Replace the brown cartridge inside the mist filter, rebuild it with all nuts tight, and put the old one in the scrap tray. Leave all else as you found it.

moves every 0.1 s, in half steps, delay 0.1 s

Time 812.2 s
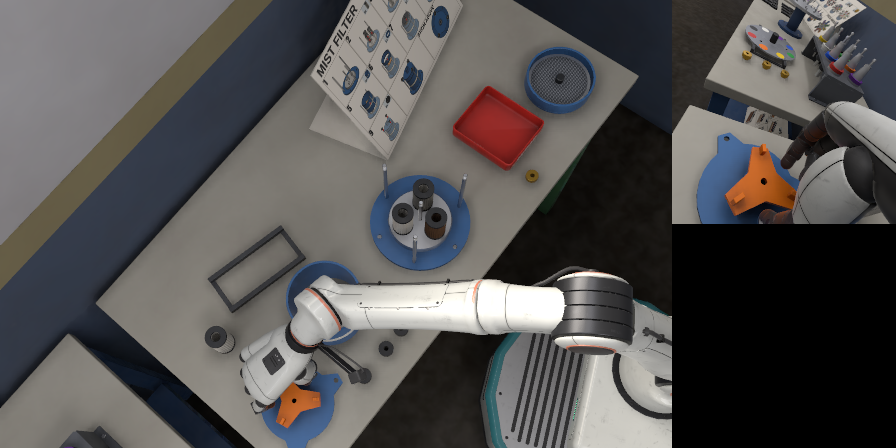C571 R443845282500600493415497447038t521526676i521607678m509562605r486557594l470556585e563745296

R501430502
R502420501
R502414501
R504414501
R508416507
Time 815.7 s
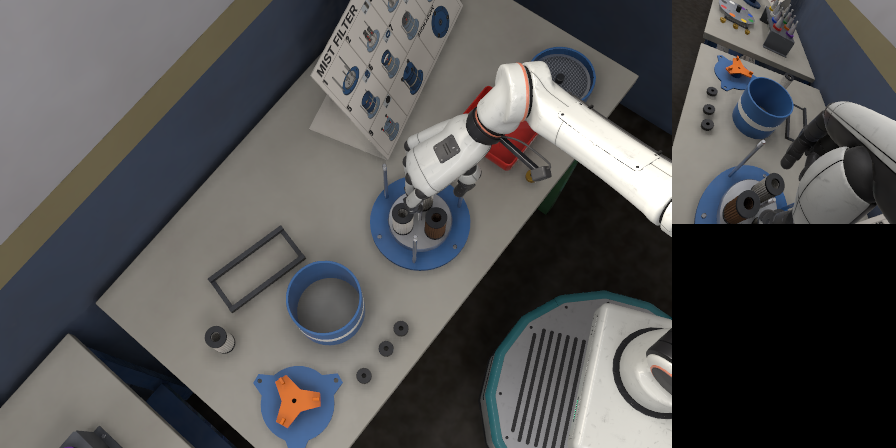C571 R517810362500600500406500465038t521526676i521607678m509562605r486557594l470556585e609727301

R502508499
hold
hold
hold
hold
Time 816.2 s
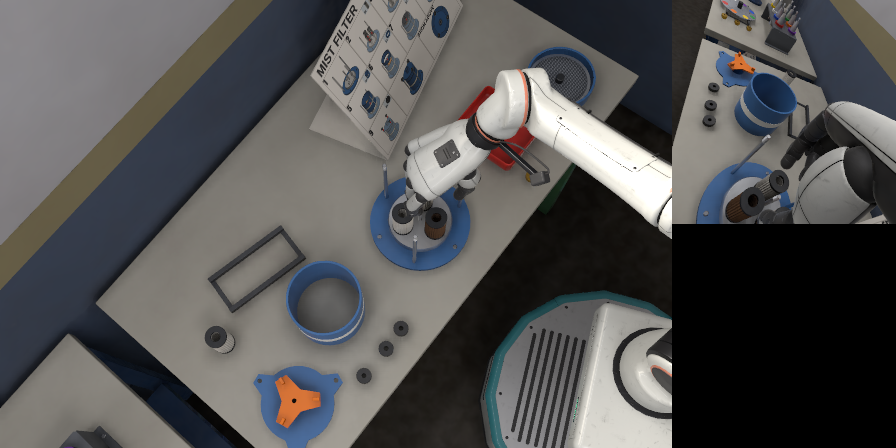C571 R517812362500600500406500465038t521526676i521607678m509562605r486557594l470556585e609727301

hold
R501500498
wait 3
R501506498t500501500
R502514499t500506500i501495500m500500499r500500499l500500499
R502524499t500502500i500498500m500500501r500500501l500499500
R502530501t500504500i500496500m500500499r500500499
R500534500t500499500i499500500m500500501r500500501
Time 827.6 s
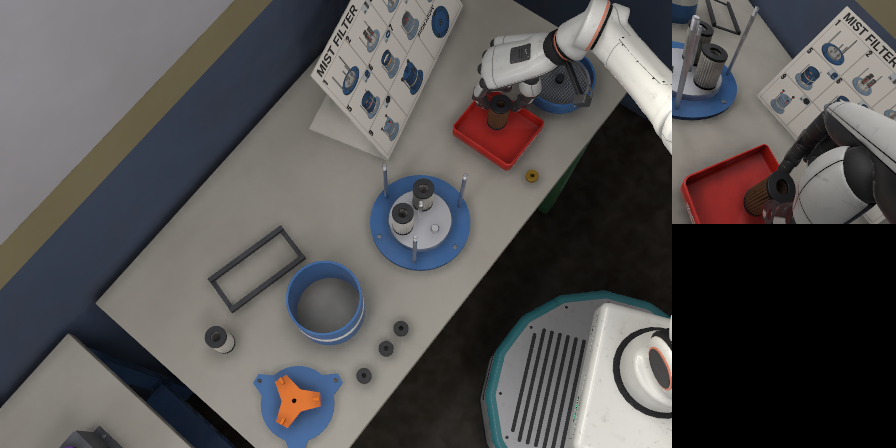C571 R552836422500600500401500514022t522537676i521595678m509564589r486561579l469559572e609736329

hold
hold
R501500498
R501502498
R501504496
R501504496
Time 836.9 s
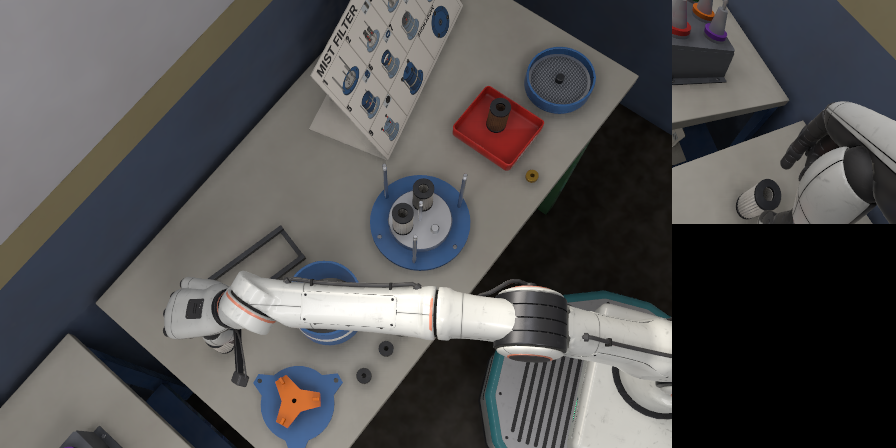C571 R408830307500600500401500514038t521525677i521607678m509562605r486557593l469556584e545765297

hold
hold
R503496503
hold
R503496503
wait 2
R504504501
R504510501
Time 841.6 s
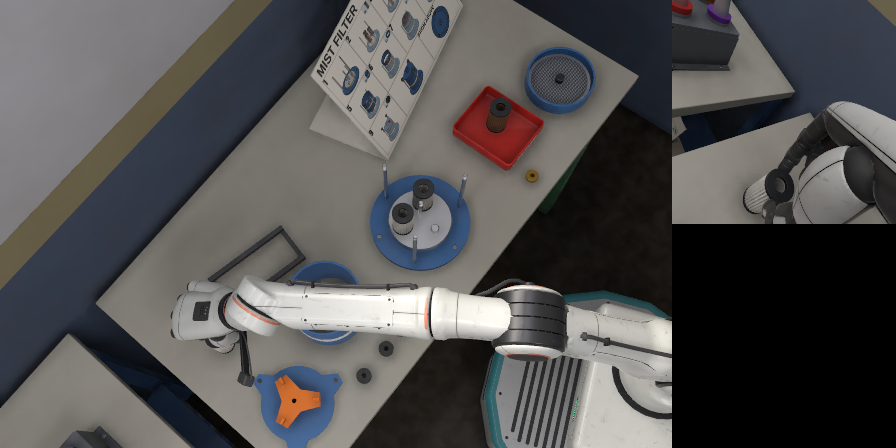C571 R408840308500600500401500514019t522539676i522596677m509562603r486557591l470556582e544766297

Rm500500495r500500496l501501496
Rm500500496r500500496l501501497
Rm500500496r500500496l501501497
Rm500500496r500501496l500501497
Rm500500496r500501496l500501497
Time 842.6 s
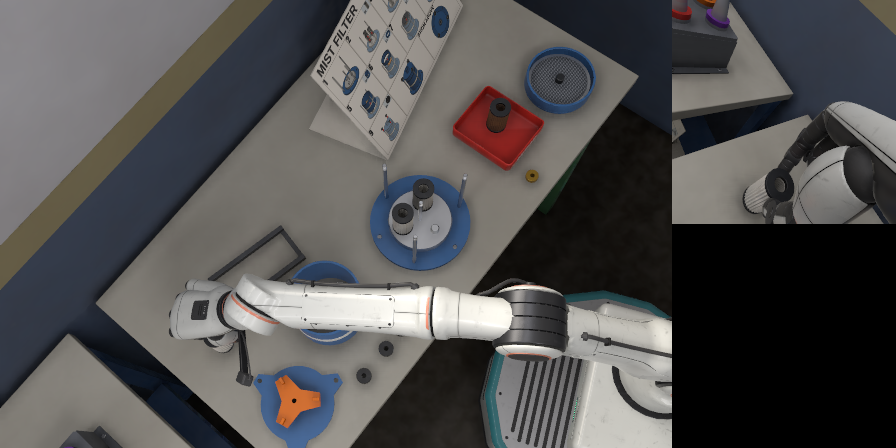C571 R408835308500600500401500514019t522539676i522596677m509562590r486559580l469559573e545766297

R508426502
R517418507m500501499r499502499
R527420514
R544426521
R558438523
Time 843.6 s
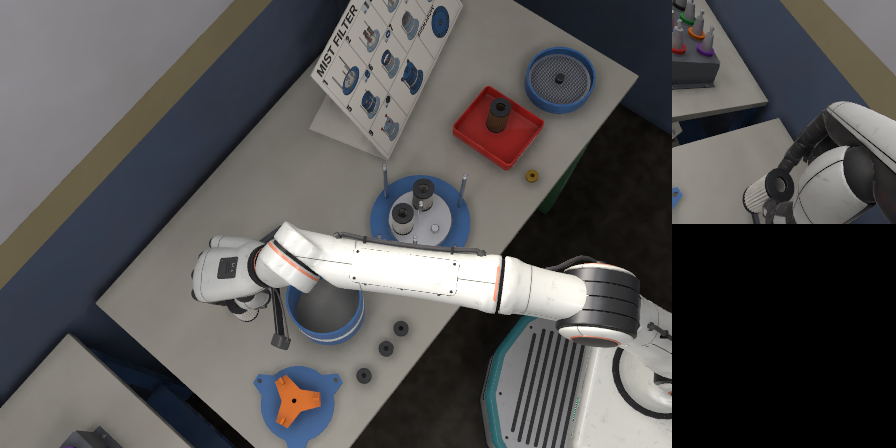C571 R432800318499600501401499512020t522539676i522596677m509564589r485561579l469560572e567743299

R582460535499488498500
R585470536501486498500
R587480536501484498500
R587484536499484498500
R584486533499486496500
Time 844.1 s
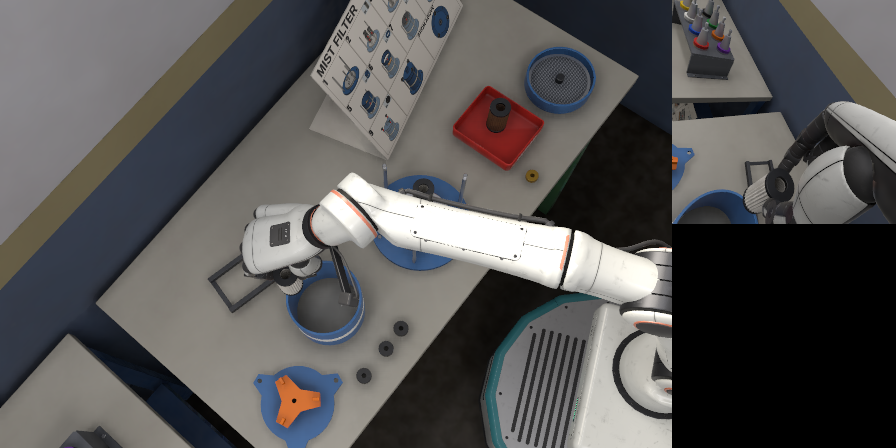C571 R454793328498600501400498499020t522539676i522596677m509564589r485561579l469560572e586732300

R585486531499486496500
R584486533499484498500
R585486536499484498500
R586488534499486498500
R585488536499486496500
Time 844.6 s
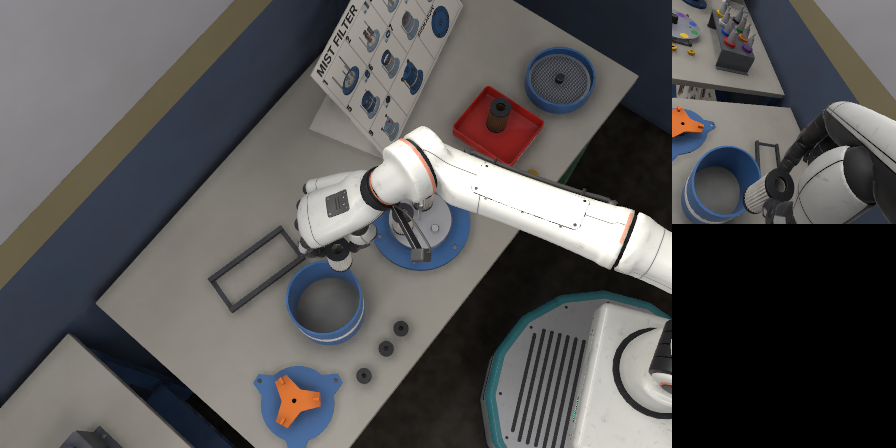C571 R477789337498600500401498485020t522539676i522596677m509564589r485561579l469560572e601728298

R585486538499484496500
R585486538499484498500
R585486538499484498500
R581488537499486496500
R580492540499486496500
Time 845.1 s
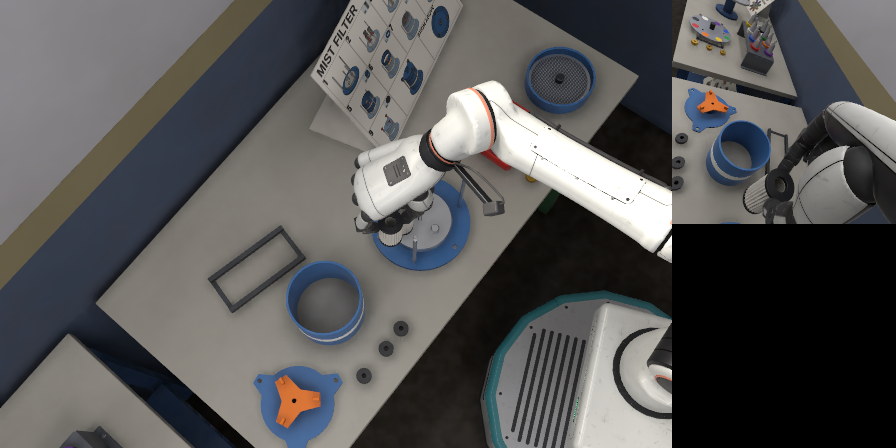C571 R500786347498600500404498471020t522539676i522596677m509564589r485561579l469560572e610726296

R574500547499488496500
R569508556
R557528554499498496500
R545552545
R526570526
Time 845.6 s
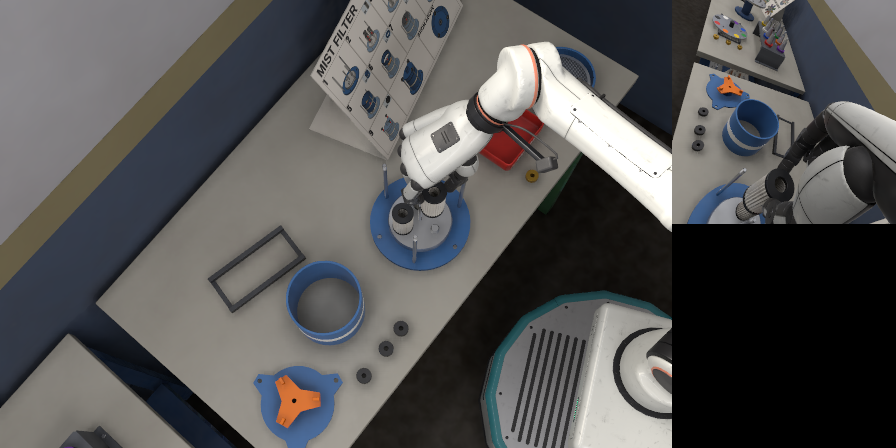C571 R516791360499600500406499466020t522539676i522596677m509564589r485561579l469560572e611726298

R511576512
R503568503
R502556499t503521495i502480495
R501538498
R502520499
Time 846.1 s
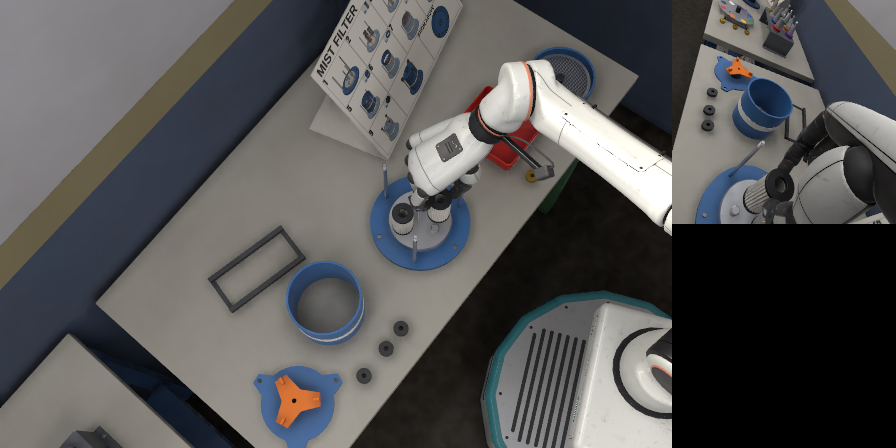C571 R518808362500600500406500466019t522540676i522596678m509564589r485561579l469560572e610727300

R502508499
hold
hold
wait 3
R500500500
hold
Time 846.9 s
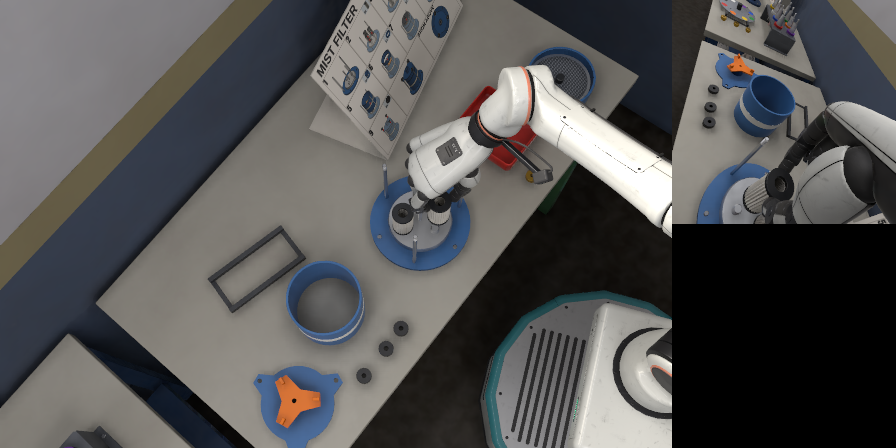C571 R518810362500600500406500466019t523540676i521596678m509564589r485561579l469560572e610727300

hold
R501498498
hold
R501500498
R500506500
R500514500t501520494
R500524500
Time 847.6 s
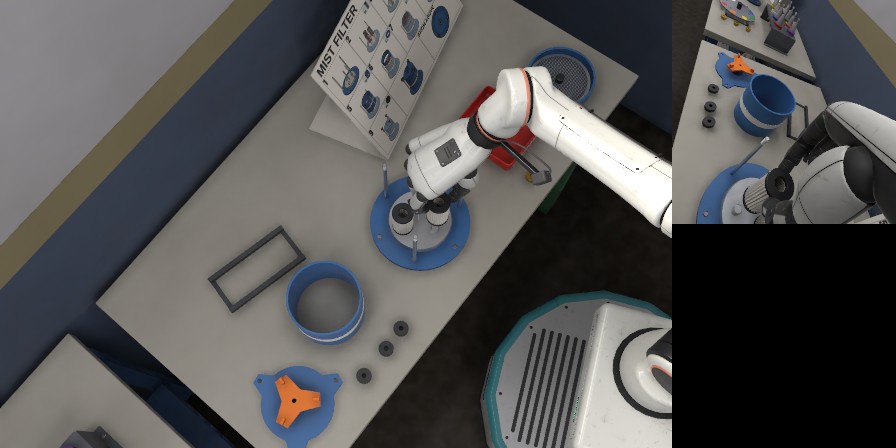C571 R517811362500600500406500466019t523540676i521596678m509564589r485561579l469560572e609727300

R500530500
R501532498
R501532498
R502532499
R502534499
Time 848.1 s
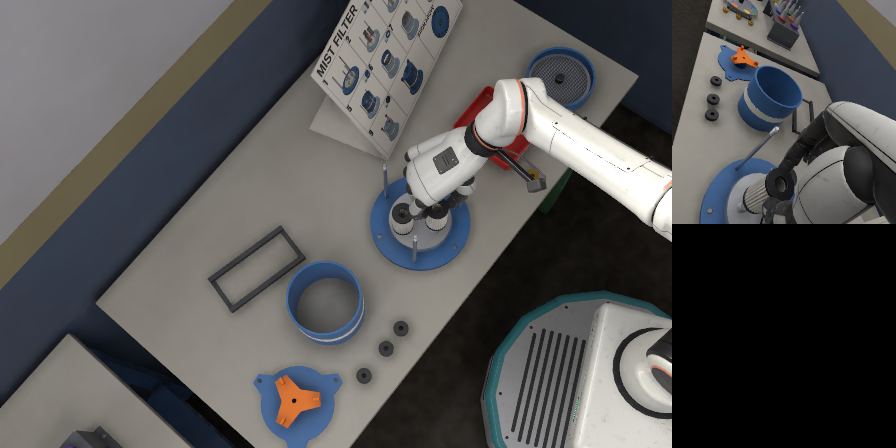C571 R517821362500600500406500465019t522540676i521597678m509564589r485561579l469560572e608727302

R500532500
R500530500
R500522500
R502514499
R502506499
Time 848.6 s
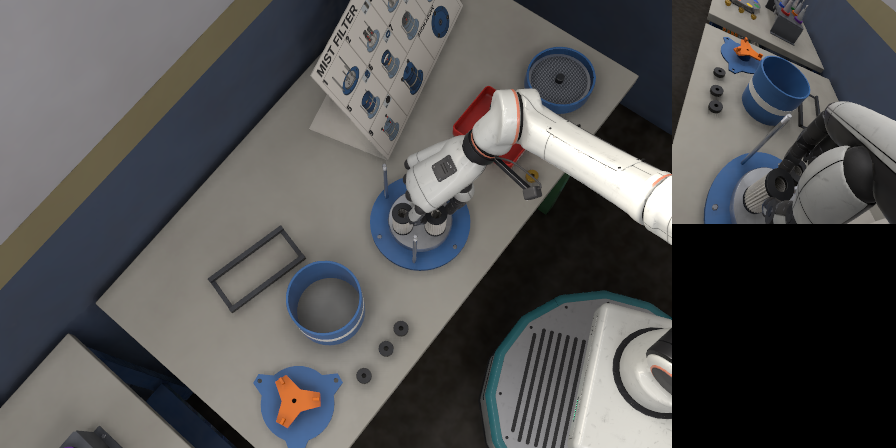C571 R517828362500600500406500465019t522540676i521597678m509564589r485561579l469560572e606728304

hold
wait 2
R500502500
R499504502t500519494i503478494
R501504502
R503502503
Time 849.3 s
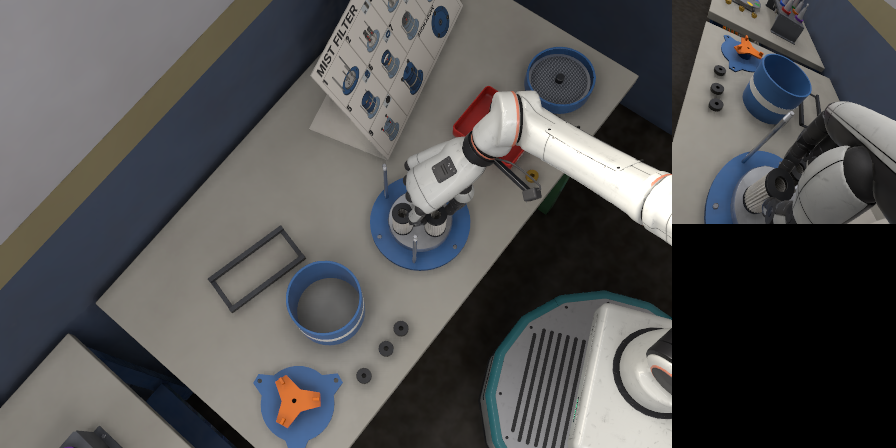C571 R517829362500600500406500465019t522540676i521596678m509564589r485561579l469560572e606728305

hold
hold
hold
R501500498
R502502499
R502504499
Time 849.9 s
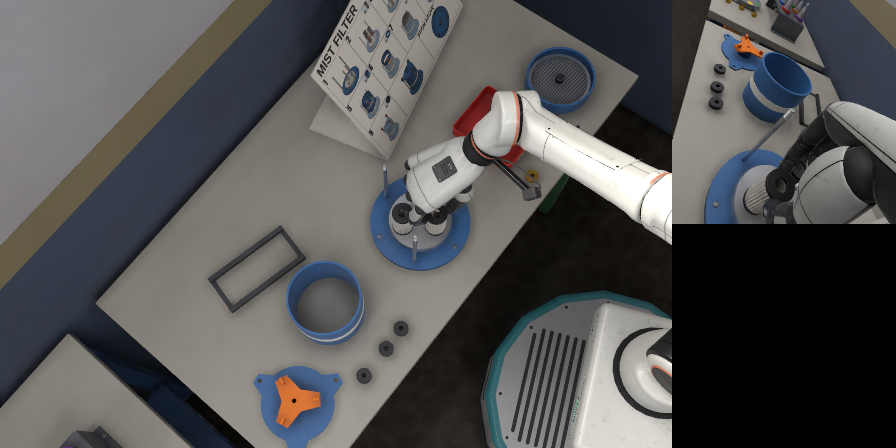C571 R517830363500600500406500466020t521539676i521596678m509564589r485561579l469560572e606728305

R502504501
hold
R500502500
R501504498
R502504499
R502498501
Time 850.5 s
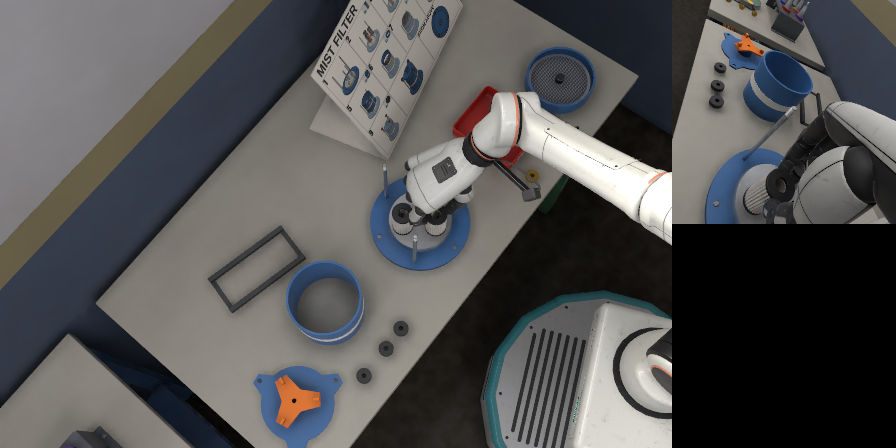C571 R517831363500600500406500466020t521539676i521596677m509564589r485561579l469560572e606728305

R500498500
hold
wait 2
Rt502520495i503480495
R502498499
R503498497
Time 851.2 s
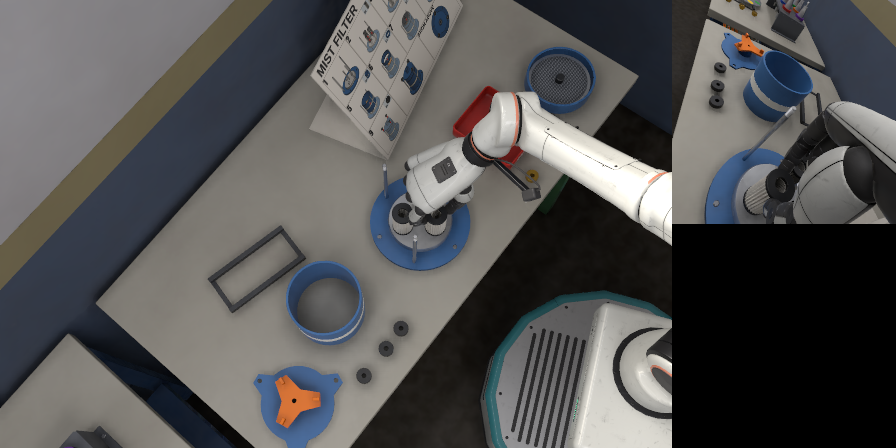C571 R517831363500600500406500466020t521539676i522596678m509564589r485561579l469560572e606728305

hold
R501500496
hold
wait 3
R501500498
hold
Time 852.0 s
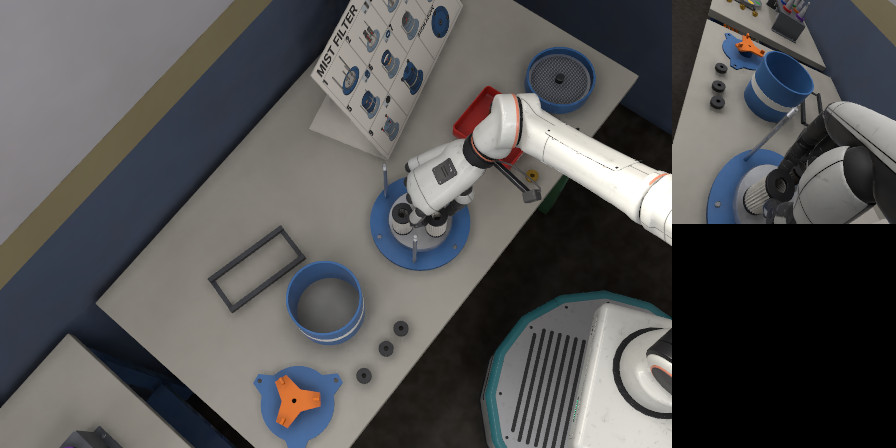C571 R517831362500600500406500466020t521539676i522596678m509564589r485561579l469560572e606728305

hold
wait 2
R502500501
R502502501
hold
R501502498
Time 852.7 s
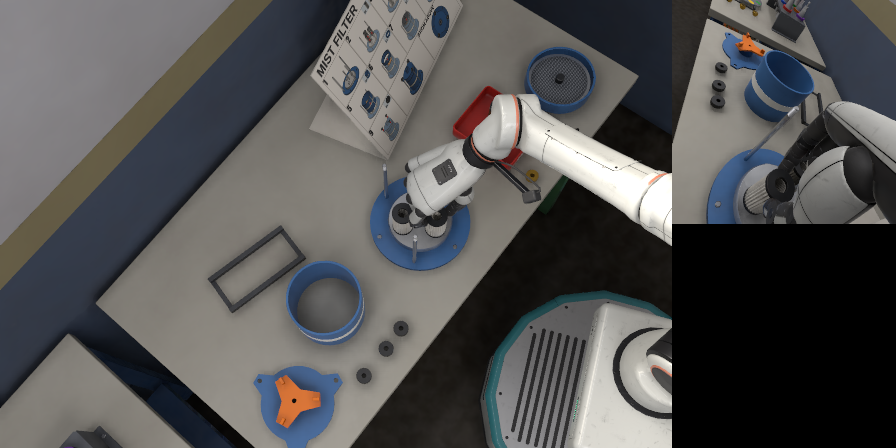C571 R517832362500600500406500466020t521539676i522596678m509564589r485561579l469560572e606728305

R501504498t503520495
R500504500
R502504501
R502502499
R503502497
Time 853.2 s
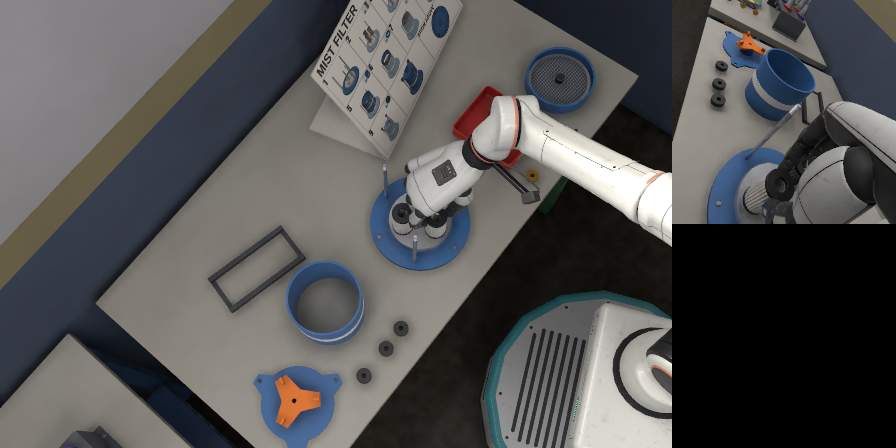C571 R517833362500600500406500466020t522539676i522596678m509564589r485561579l469560572e605728305

R502502499
R502502501
R502504501
hold
R502504499
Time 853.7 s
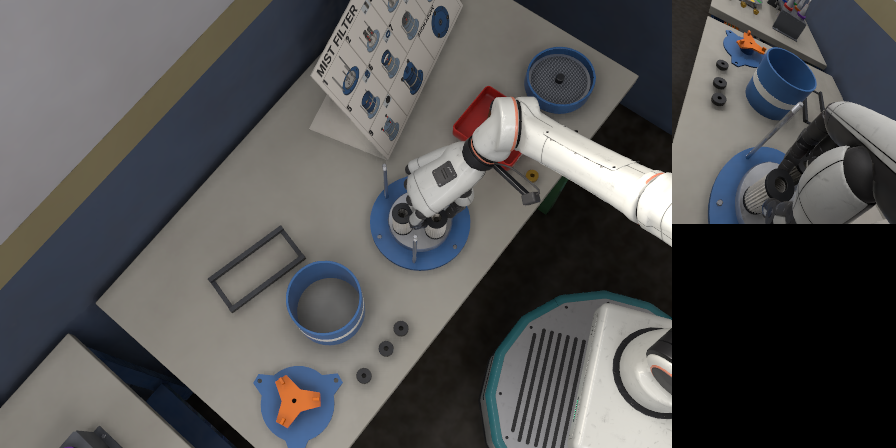C571 R517834362500600500406500466020t522539676i522596678m509564589r485561579l469560572e605728306

hold
R500502500
hold
R502502499
R502498499
hold
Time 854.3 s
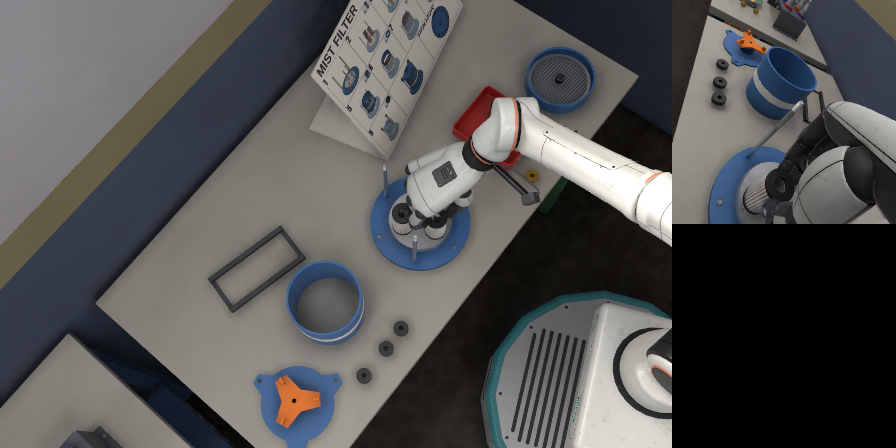C571 R517834362500600500406500466020t522539676i522596678m509564589r485561579l469560572e605728306

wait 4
Rt501510498i502489498
Rt500501500i500499500
Rt500499500i500501500
Rt500499500i500502500
R501500498t500498500i500502500
Rt500498500i500502500
Rt500492500i500506500m500498506r500498505l501498505
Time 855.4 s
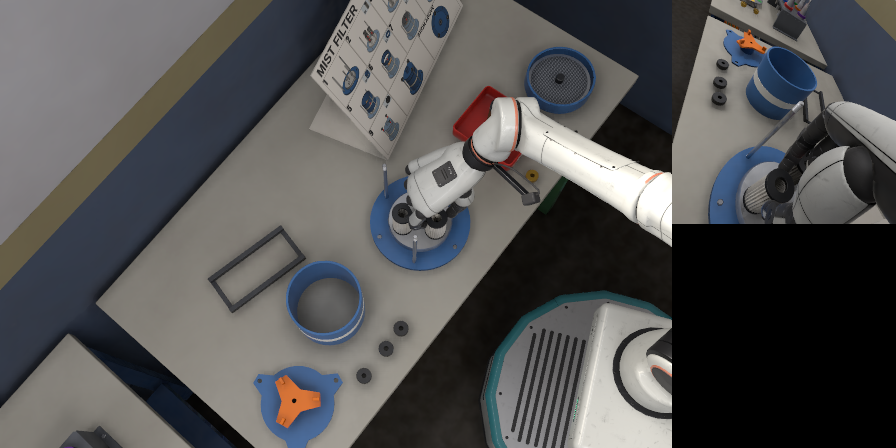C571 R517834362500600500406500466024t522536676i522599678m509564589r485561579l469560572e605728306

Ri500505500m500497510l500498504
Rm500497511r500498510l501497508
Rm500500509r500498507l500499505
Rm500501506r500500505l500500505
Rm500501504r500500503l500500502
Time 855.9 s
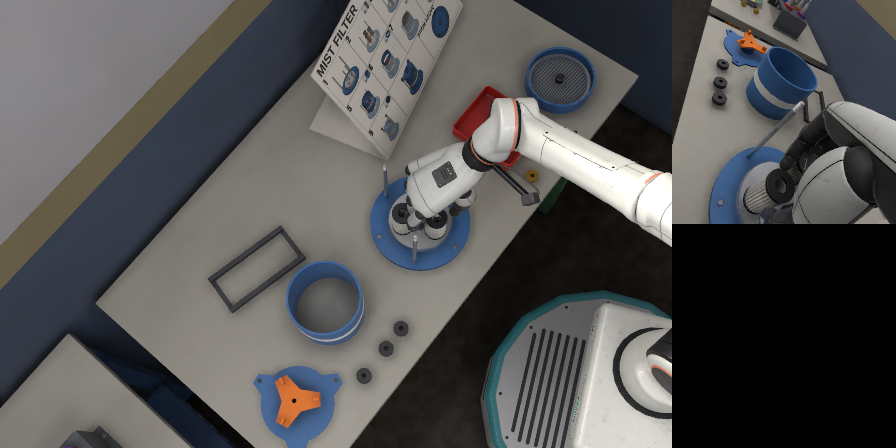C571 R517834362500600500406500466033t521529676i522604678m509561602r486558590l469556580e605728306

Rr500500503l501500502
Rl501500502
Rm500500501r500499502l501500502
R502496501l500499502
R502492501
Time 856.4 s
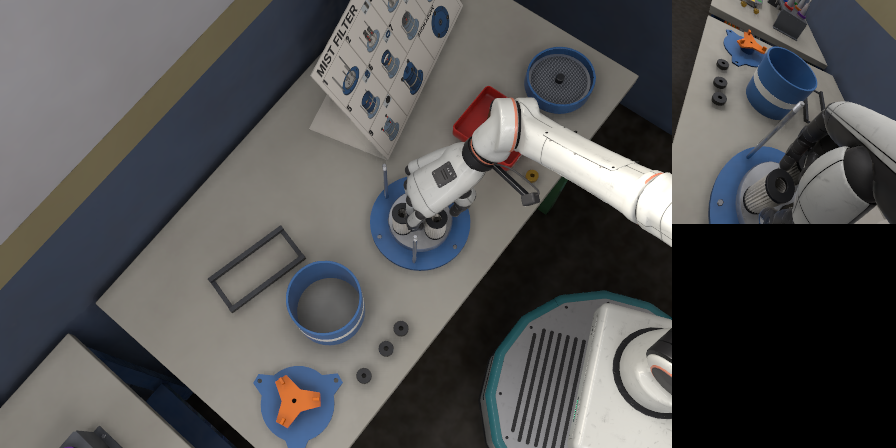C571 R517834362500600500406500466033t521529676i522604678m509562605r486557594l470556584e605728306

R501488498l500499501
R501488498
R501488498
R502488501
R500486500
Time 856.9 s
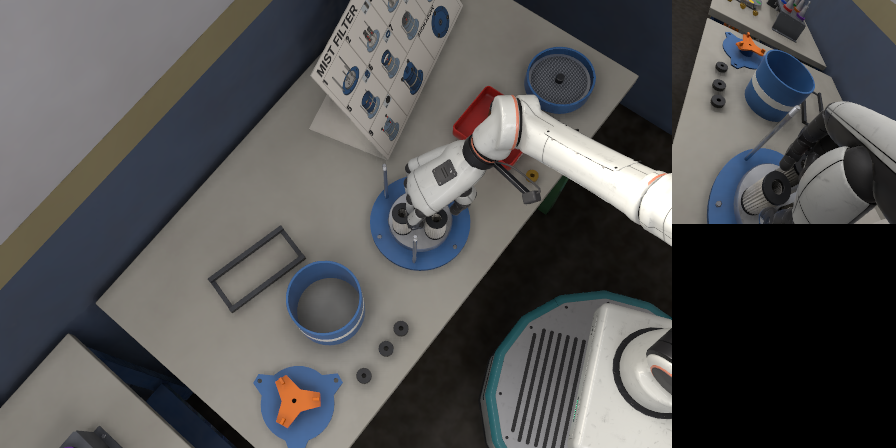C571 R517831362500600500406500466033t521529676i522604678m509562605r486557594l470555585e606728305

R500486500
R501488498
R502488499
R502488499
R502488501
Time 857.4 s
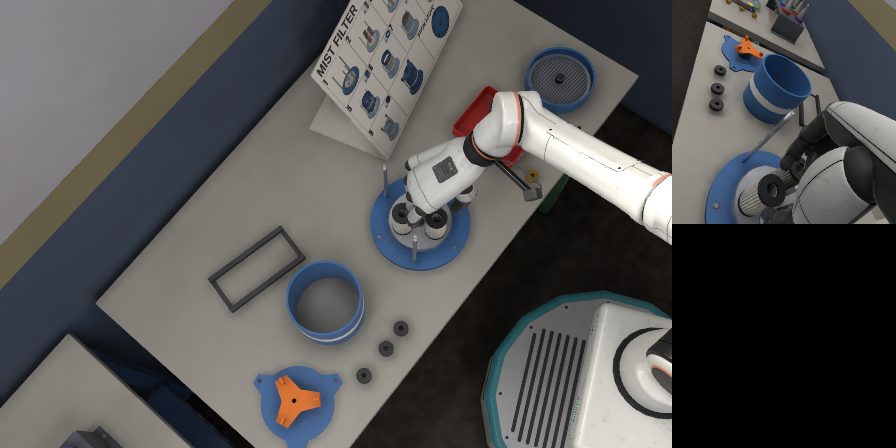C571 R517828362500600500406500466033t521529676i522604678m509562605r486557594l470555585e606728304

R500488500
R501488498
R502488499
R502488501
R502492501
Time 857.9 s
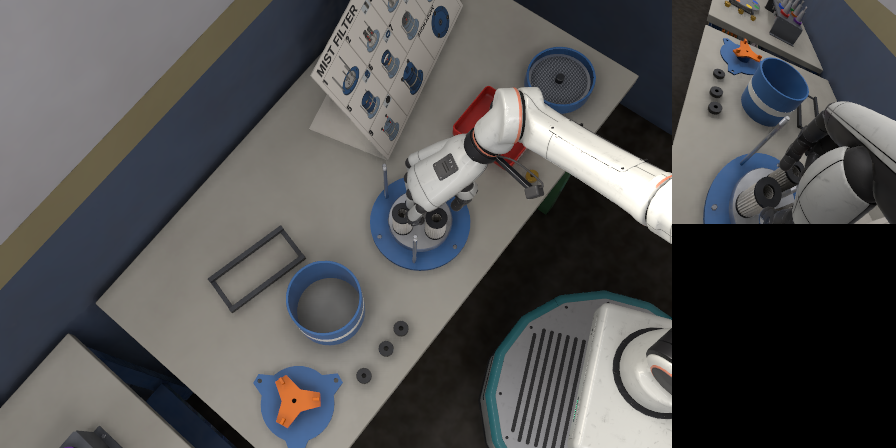C571 R517825362500600500406500466033t521529676i522604678m509562605r486557594l470555585e607728303

hold
hold
R501492498t500498500i500502500
R502484499
R502470499
R502456499
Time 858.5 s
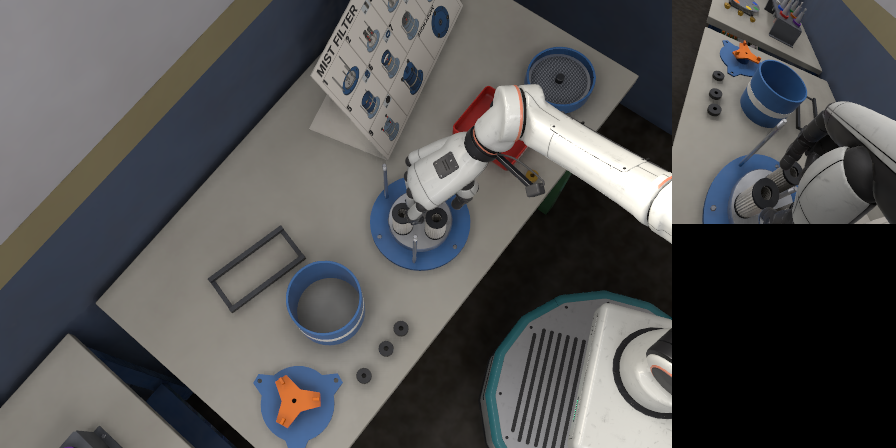C571 R517823362500600500406500465035t521527676i522606678m509562605r486557594l470555585e608727302

R502438499
R500426500
R498416499
R492416493
R476428474
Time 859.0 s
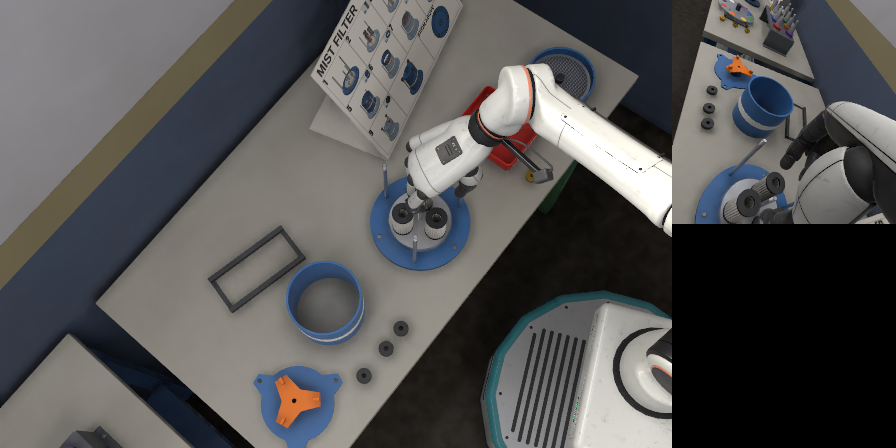C571 R517803362499600501406500466036t521527676i522606678m509562605r486557594l470555585e611727299

R459448456
R446476444
R441498439500498500500
R442510437499496502500
R444510437499494504500
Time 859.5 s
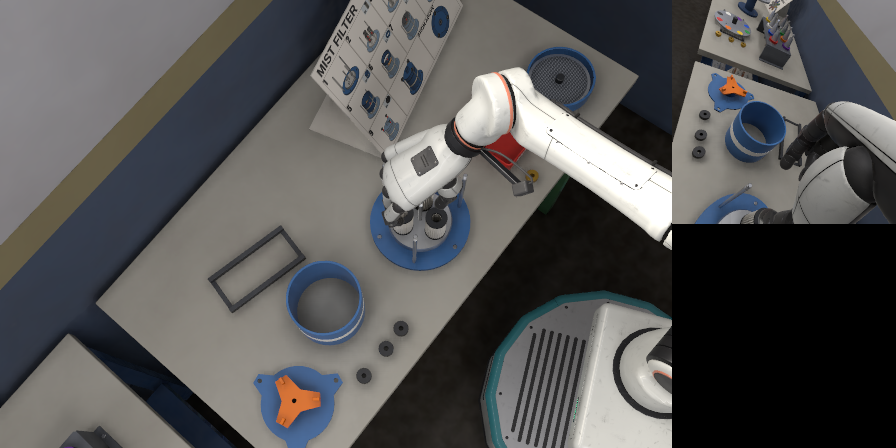C571 R504795349501600501406501465036t521527676i522606678m509562605r486557594l470555585e609726297

R444510435499494504500
R442508435499494504500
R440508436499494504500
R440508434499494504500
R441510432499494504500
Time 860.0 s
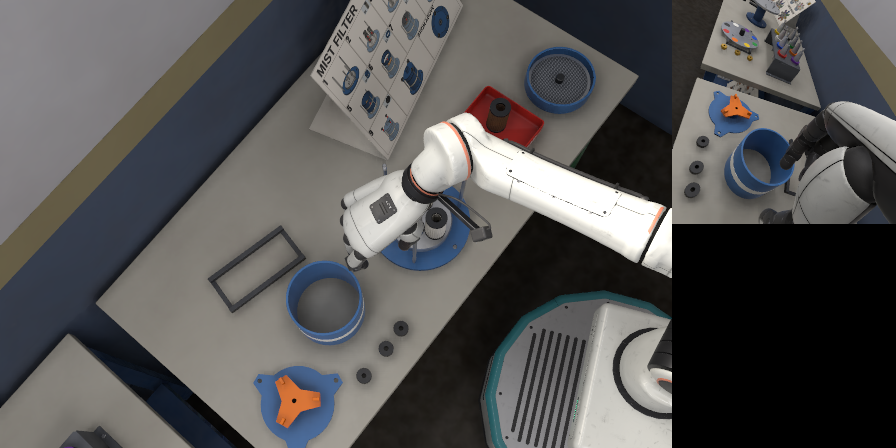C571 R488798331500600500409500459036t521527676i522606678m509562605r486557594l470555585e604727297

R440512434499496504500
R442510437499496504500
R442508437499494504500
R441506439499494504500
R439508440499494504500
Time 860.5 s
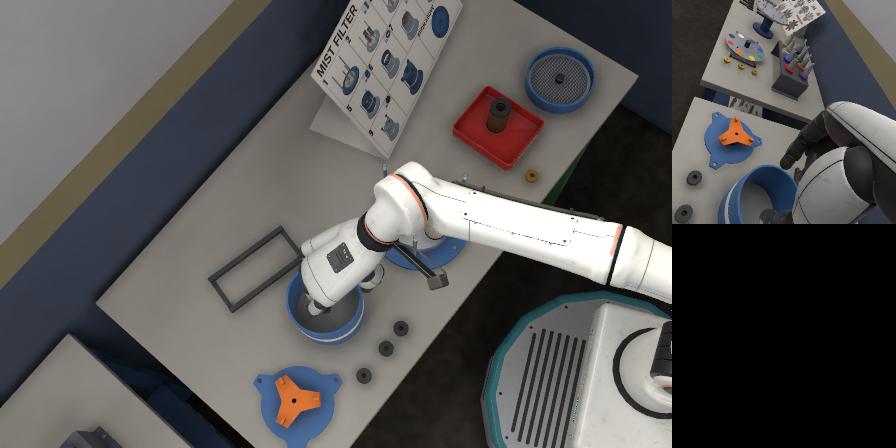C571 R471800313500600500411500455036t521527676i522606678m509562605r486557594l470555585e594730298

R439508440499494504500
R441510439499494504500
R444514435498494506500
R446520436498496506500
R451532440499496504500
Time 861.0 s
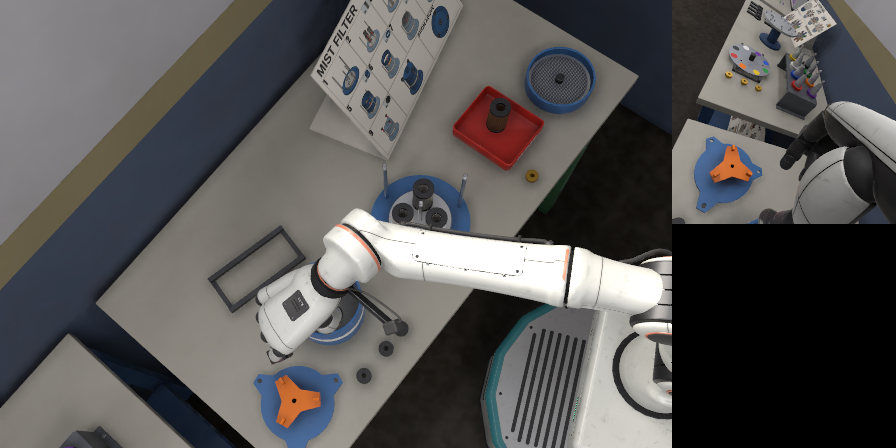C571 R455804295498600499414498450036t521527676i522606678m509562605r486557594l470555585e581734296

R456546443499494504500
R462560451
R470568462
R480580477
R490586491
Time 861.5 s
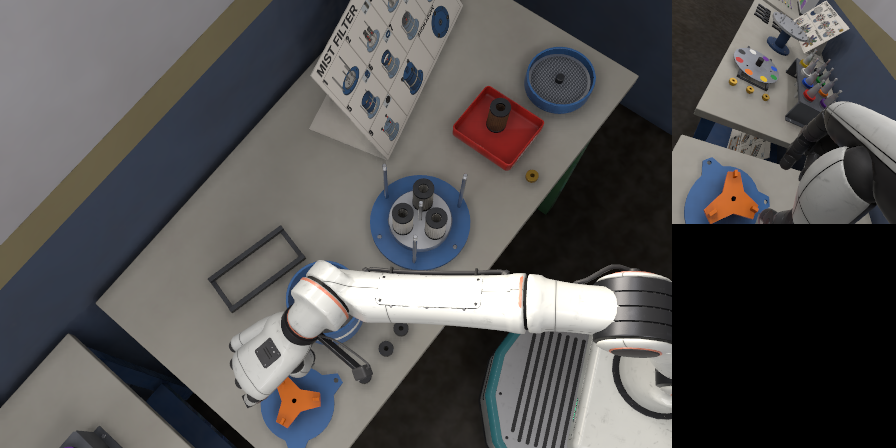C571 R444819281498600499415498447036t521527676i522606678m509562605r486557594l470555585e571740294

R498586499
R503580503
R505566506
R505550506
R505532504
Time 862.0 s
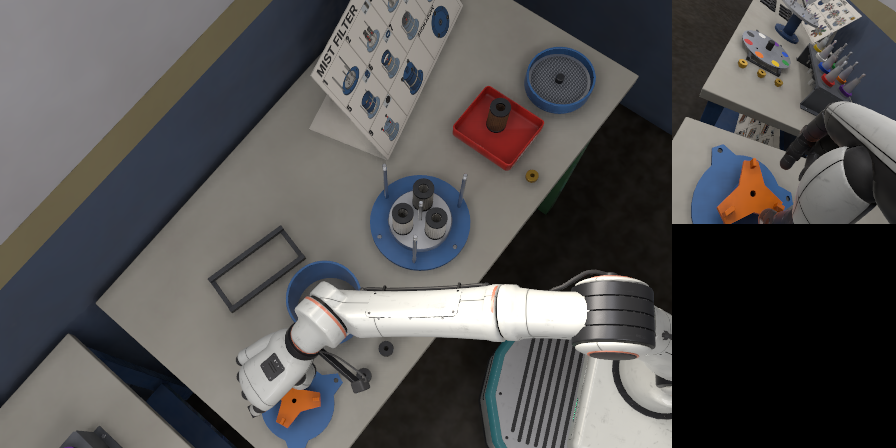C571 R443839281497600499415497447036t521527676i522606678m509562605r486557594l470555585e566743294

R503520503
R501506502
hold
R504498501
hold
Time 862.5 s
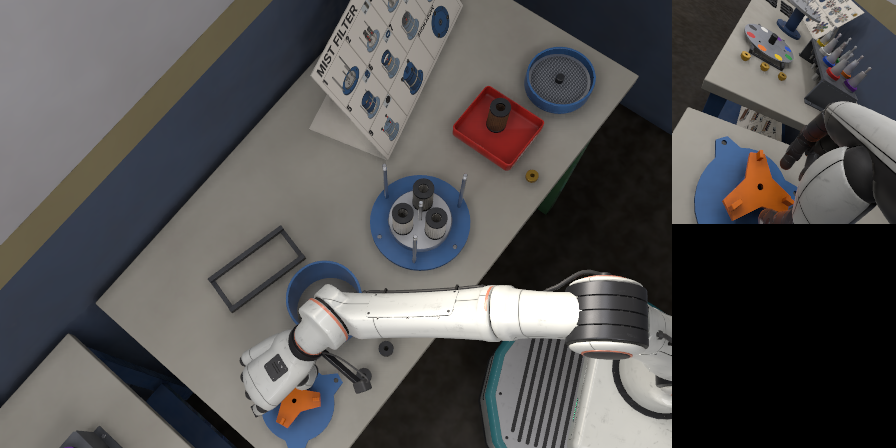C571 R443844281497600499415497447036t521527676i522606678m509562605r486557594l470555585e566743294

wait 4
R503496503
hold
hold
hold
R502500501
R502504501
R502508501
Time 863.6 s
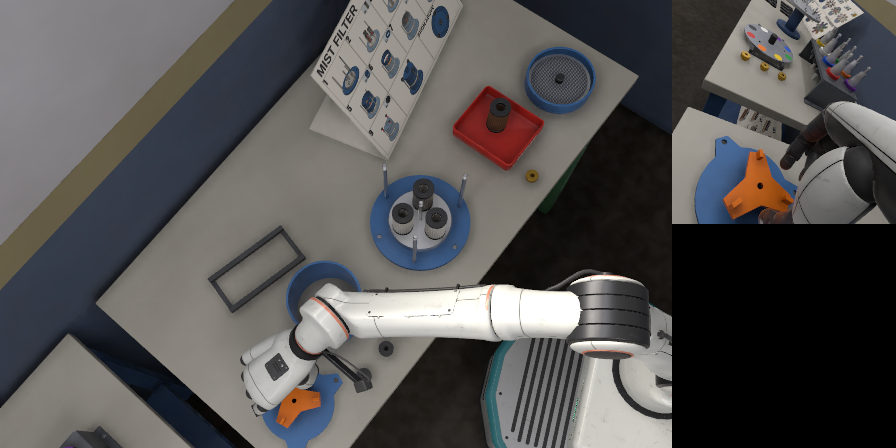C571 R443844281497600499415497447036t521527676i522606678m509562605r486557594l470555585e566743295

R504508501
R504508501
R504508501
R504508501498498499500
R504508501
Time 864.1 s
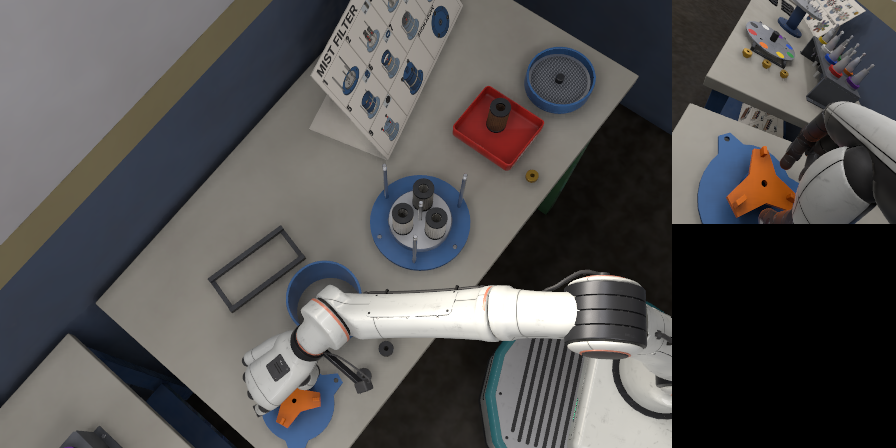C571 R443847281497600499415497447036t521527676i522606678m509562605r486557594l470555585e565744295

R501508502
R502510501
R502508501
R504504501
R502500501
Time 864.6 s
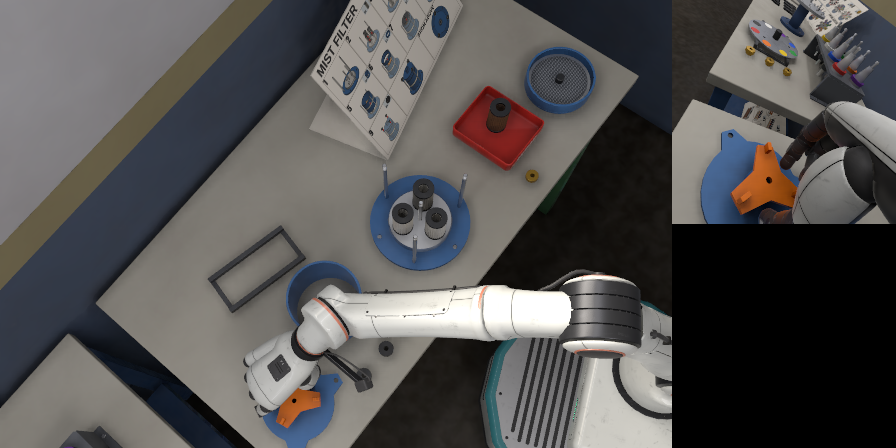C571 R443850281497600498415497447036t521527676i522606678m509562605r486557594l470555585e564745295

R502498501
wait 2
R502496501
R501496502
hold
R501496502
hold
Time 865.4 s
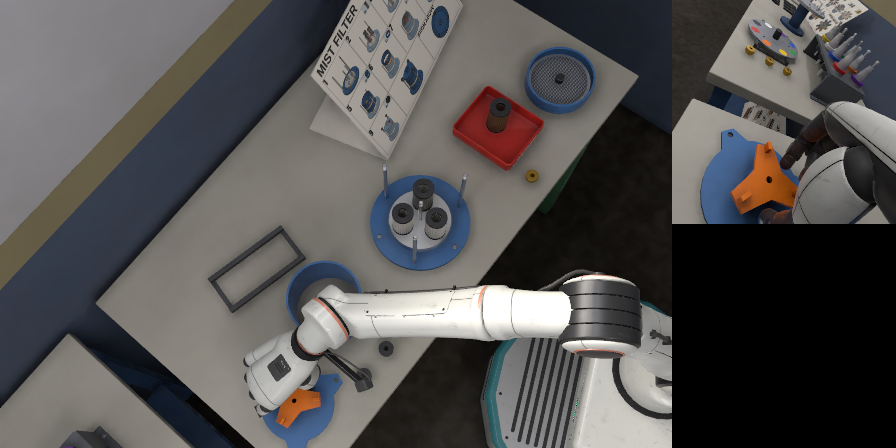C571 R443849282497600498415497447036t521527676i522606678m509562605r486557594l470555585e564745295

hold
R502498501t500501500i500499500
Rt500505500i500495500
hold
Rt500504500i500495500
Rt500503500i499495500
Rt500503500i499495500
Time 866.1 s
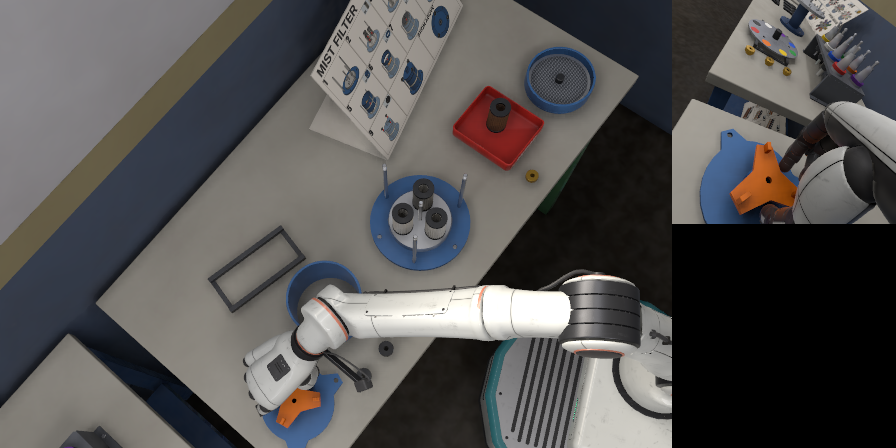C571 R443849281497600498415497447028t521532676i522600678m509562605r486557594l470555585e564745295

Ri500495500
Rt500503501i500494500
Rt500503501i500494500
Rt500504500i500494500
Rt500502499i500497499
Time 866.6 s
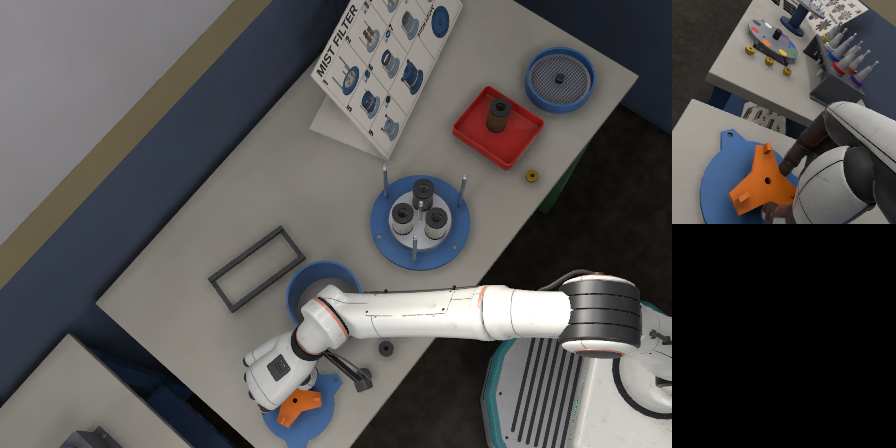C571 R443849281497600498415497447021t521536677i521594679m509562605r486557594l470555585e564745295

Rt501512497i502488497m500500497r500501498l501501498
Rt502521495i503480494m500499495r500500496l501501496
Rt502528492i504474491r500500496
Ri503475492m500500495r500500496l501501496
Rm500500495r500500496l501501496
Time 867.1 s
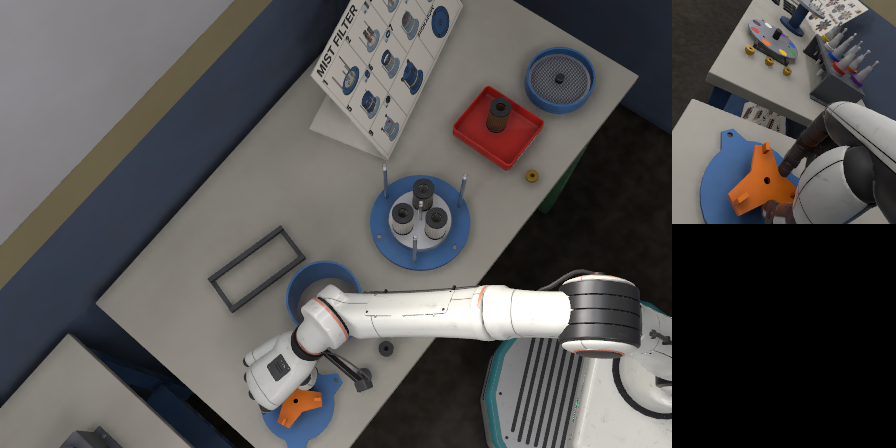C571 R443849281497600498415497447017t521538676i522592678m509561600r486557589l470556581e564745295

Rt502519496i503482495r500501496
Rt501513497i502487497m500500496r500501496l500500497
Rm500500496r500501496l500500497
Rm500500496r500501496l500501497
R502494501m500500496r500501496l500501497
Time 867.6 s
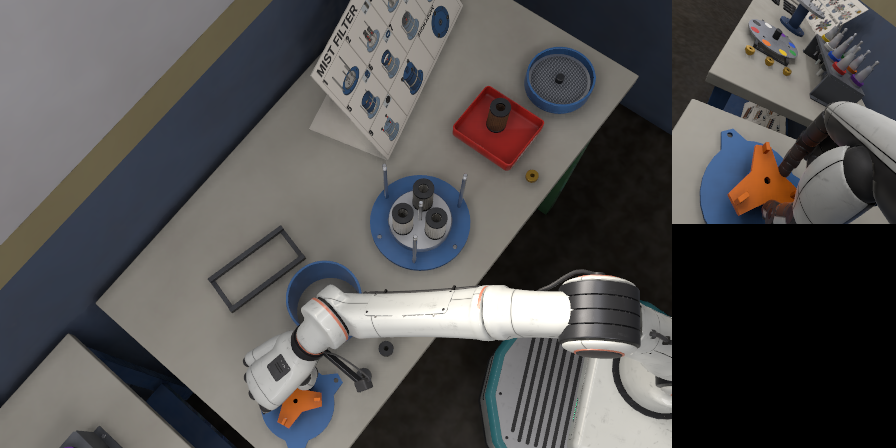C571 R443849281497600498415497447018t521538676i522592678m509561593r486558583l470557575e564745295

R502490501
R502488501m500502498r499502498l500501498
R502488501
R502488501
R504488501m500501499r500502499
